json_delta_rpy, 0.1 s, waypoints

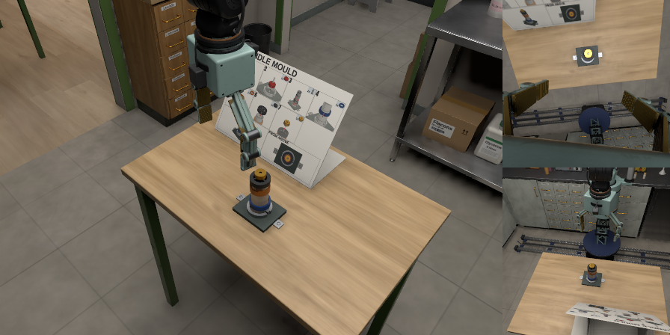R 821 39 307, 0 0 -100, -25 -97 0, 176. Camera 354 -473 897, 53 49 -69, 68 -73 0

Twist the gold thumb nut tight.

{"done": true}
